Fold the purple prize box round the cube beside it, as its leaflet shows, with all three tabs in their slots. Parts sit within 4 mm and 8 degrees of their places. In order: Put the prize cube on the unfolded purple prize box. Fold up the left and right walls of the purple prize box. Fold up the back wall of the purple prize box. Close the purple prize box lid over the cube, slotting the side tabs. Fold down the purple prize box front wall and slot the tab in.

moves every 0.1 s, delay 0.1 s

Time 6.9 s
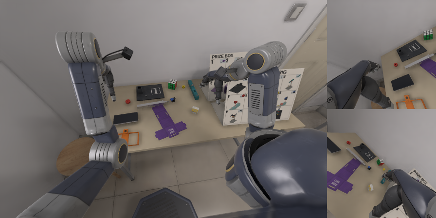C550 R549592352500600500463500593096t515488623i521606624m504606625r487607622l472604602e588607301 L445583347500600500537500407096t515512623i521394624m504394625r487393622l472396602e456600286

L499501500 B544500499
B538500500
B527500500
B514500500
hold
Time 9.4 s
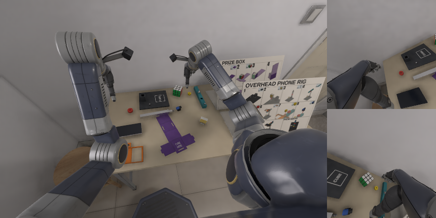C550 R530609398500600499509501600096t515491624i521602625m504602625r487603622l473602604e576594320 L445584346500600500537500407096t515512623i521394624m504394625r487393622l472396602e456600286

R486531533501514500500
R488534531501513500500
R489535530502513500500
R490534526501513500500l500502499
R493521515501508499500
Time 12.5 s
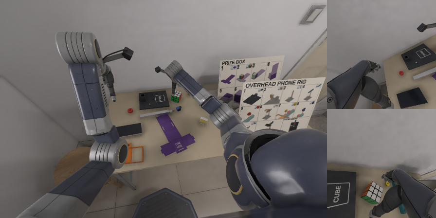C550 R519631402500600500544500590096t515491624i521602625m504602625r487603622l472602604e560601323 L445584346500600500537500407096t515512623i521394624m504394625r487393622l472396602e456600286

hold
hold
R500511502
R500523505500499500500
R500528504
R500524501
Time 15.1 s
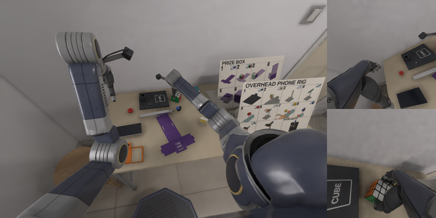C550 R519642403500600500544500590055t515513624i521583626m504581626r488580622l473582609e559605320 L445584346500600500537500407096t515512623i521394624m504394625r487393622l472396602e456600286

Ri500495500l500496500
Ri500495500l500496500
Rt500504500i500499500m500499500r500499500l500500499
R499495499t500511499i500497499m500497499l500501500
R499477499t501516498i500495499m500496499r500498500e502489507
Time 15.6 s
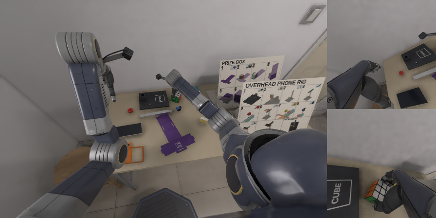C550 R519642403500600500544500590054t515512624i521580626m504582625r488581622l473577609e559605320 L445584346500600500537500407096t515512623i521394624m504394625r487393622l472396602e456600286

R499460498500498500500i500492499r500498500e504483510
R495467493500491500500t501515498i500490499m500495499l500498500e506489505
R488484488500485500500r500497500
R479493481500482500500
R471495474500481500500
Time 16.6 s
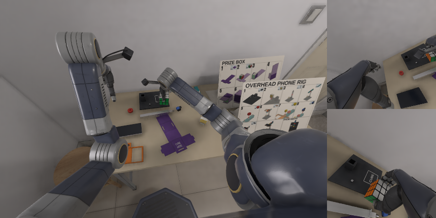C550 R496629382500600501495499600052t516514624i521580625m504580625r487580622l472576609e562605319 L445584346500600500537500407096t515512623i521394624m504394625r487393622l472396602e456600286

R463498465499482500500e490503501 L499500498500501500500
R465499467500481500500e492503501 L499504494500506500500
R467499469500481500500e492502501 L498510488500512500500
R468499469500481500500e491501501 L496519479500514500500e504521486
R468499469500482501500t499514498e490500502 L495526470500514500500e514526479
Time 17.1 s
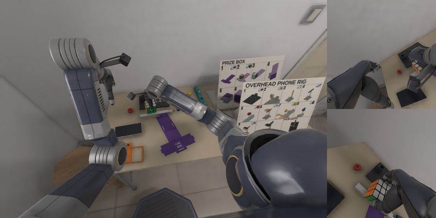C550 R477628365501600500461500592052t516514624i521580625m504580625r487580622l472576609e557607319 L445587343500600500526500403096t515512623i521394624m504394625r487393622l472396602e455602284

R470499471500483501500e490499503 L495532464500514500500e518529473
R473499473499484500500 L494535462500513500500e515530469
R475499476500485500500 L494536461500511500500e508530467
R477499477500486500500 L494536461500510500500e499531464
R479499478500487500500 L494536461499510500500e493531460
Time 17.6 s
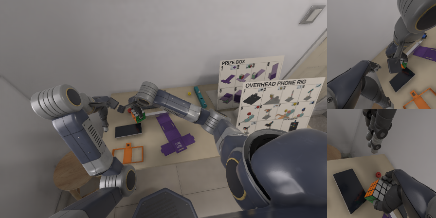C550 R462628350500600500435500576052t515514624i521580625m504580625r487580622l472576609e552606321 L442605323500600501502501400096t515512623i521394624m504394625r487393622l472396602e462618269

R480499480500488501500 L494536461499510500500e490529455
R480500480500488501500 L494537461500510500500e488527450
R482500482500489500500 L494534464500508499500e486523448
R489499489500493500500 L497520477499505499500
R497499496 L499506492
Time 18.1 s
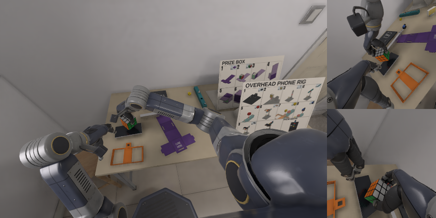C550 R452628340500600500420500560052t515514624i521580625m504580625r487580622l472576609e547605323 L439624304500600501485501401096t515512623i521394624m504394625r487393622l472396602e457634243

hold
hold
hold
hold
L500500498
hold
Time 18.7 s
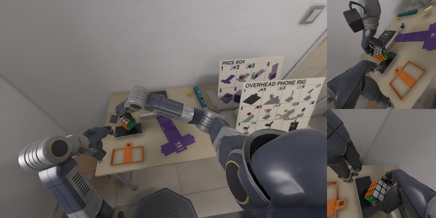C550 R451628340500600500419500559052t515514624i521580625m504580625r487580622l472576609e546605323 L439625303500600500485500401096t515512623i521394624m504394625r487393622l472396602e456635241

hold
hold
B498500496
B491498485
L501499498 B482496469
R503498497 B473495454
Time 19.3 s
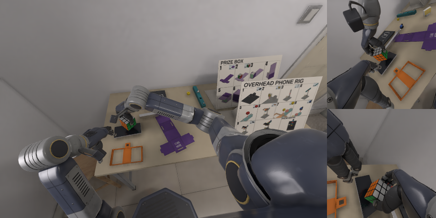C550 R452629340500600500419500559052t515514624i521580625m504580625r487580622l472576609e547605322 L440625303501600500485500401096t515512623i521394624m504394625r487393622l472396602e457635240

L504498497501500501500 B466495443
B461495435
B460494432
B461494433
B464495439
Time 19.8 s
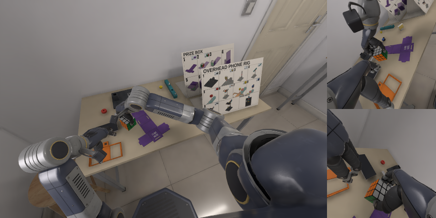C550 R452628340500600500419500559052t515514624i521580625m504580625r487580622l472576609e546606323 L439625303500600500485500401096t515512623i521394624m504394625r487393622l472396602e456635240

B469496448
B477496461
B487497476
hold
hold
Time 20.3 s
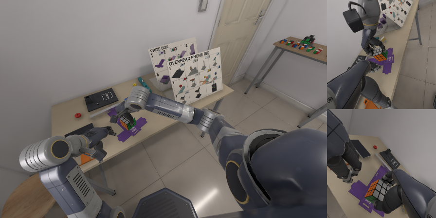C550 R451628341499600500419499559052t515514624i521580625m504580625r487580622l472576609e545606324 L439625304500600500485500401096t515512623i521394624m504394625r487393622l472396602e455635241

R499500500500500499500 L498500500
hold
hold
R501498498
hold
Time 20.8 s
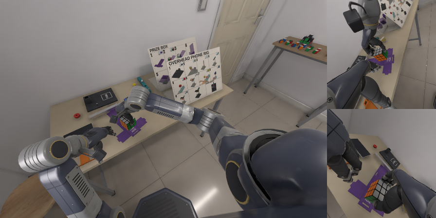C550 R452629340500600500419500559052t515514624i521580625m504580625r487580622l472576609e546605323 L439625303500600500485500401096t515512623i521394624m504394625r487393622l472396602e456635240

hold
R502514501500499500500t501515498i499491499m500496500r501497499
R504527503500498500500
R504527502500498500500
R502520501
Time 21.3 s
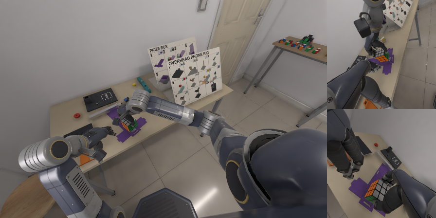C550 R452635341501600500418501558052t516514624i521580625m504580625r488580621l472576609e548608320 L439625303500600500485500401096t515512623i521394624m504394625r487393622l472396602e456635240

R500514500500499501500
R500510499
R501505499
hold
hold
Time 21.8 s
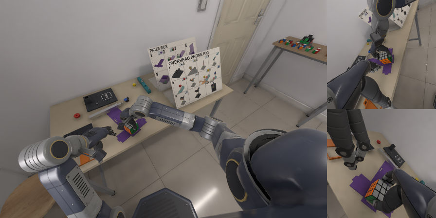C550 R453642341499600500418500557052t516514624i520580625m504580625r488580621l472576609e550612317 L439625303500600500485500401096t515512623i521394624m504394625r487393622l472396602e456635240

Rt499511499i500493500m500497500r500498500
Rt500504500i500498500m500499500r500499500
Rt500499500i500501500m500501500r500501500l500501500
Rt500498500i500502500m500502500r500502500l500503500
Rt500497500i500503500m500503500r500504500l500504500
Rt500496500i500504500m500504500r500505500l500505500
Rt500489500i500511500m500511500r500512500l500516498
Rt499489500i500510500m500511500r500511500l500515497
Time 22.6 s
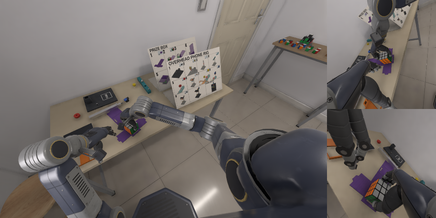C550 R453642341500600500418500557059t516510624i521584625m504584625r488584621l472581609e550612317 L439625303500600500485500401096t515512623i521394624m504394625r487393622l472396602e456635240

hold
hold
R500498499
R500489499
R500480499e497488510
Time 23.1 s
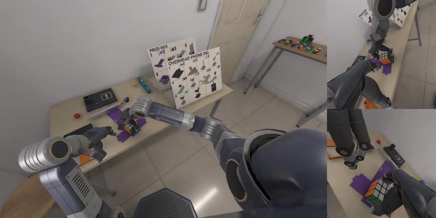C550 R453642341500600500418500557080t515499624i521594626m504595625r488595621l473592608e550612317 L439625303500600500485500401096t515512623i521394624m504394625r487393622l472396602e456635240

R500475499
R500477500
R500485500
hold
hold
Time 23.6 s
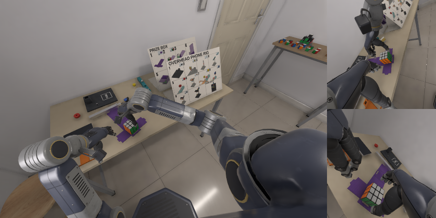C550 R453632341500600500418500557080t515499624i521594626m504595625r488595621l473592608e548607321 L439625303500600500485500401096t515512623i521394624m504394625r487393622l472396602e456635240

hold
hold
hold
R501500499
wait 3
Lm500501500
Li498500500m500515500r500508501l500501501
Li496500500m500547485r500538496l502520507
Li495500500m501554465r502562471l505552498
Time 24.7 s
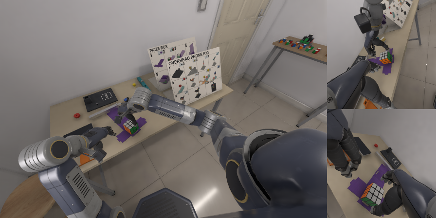C550 R453632341500600500418500557080t515499624i521594626m504595625r488595621l473592608e548607321 L439625303500600500485500401096t515512623i521394624m504398625r488395622l472396602e456635240

Lm502540454r502552450l507561471
Li498500500m502516466r503524452l505539452
Ll502512465
Ll500500484
Lm500500498l500499495
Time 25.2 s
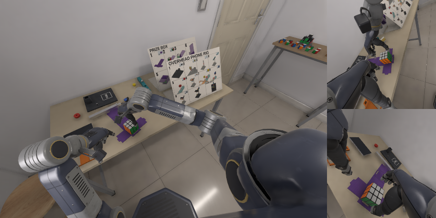C550 R453632341500600500418500557080t515499624i521594626m504595625r488595621l473592608e548607321 L439625303500600500485500401071t515512623i515395624m506456576r490460568l479462565e456635240

Ri500501500m500499500 Lm500500499
Rt500497500i499504500m500486497r500493500l499502499
Rt500493500i497508499m501461482r500467491l501484503
Rt500491499i495509498m502455463r501449468l505456491
Rt500492499i496507499m502470458r502459452l507449464
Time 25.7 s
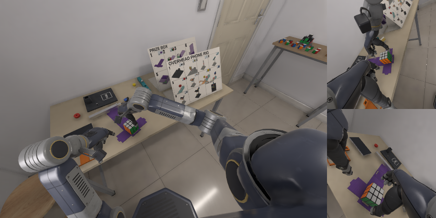C550 R453632341500600500418500557077t515495624i519599625m504575620r488581620l473586610e548607321 L439625303500600500485500401072t515512623i515394624m506456574r490460566l478461560e456635240

Rm501488473r502483460l503471450
Rr501496481l500494464
Rm500499494r500499496l499503485
Rr500500498l500501496
Rr500500498l501500498
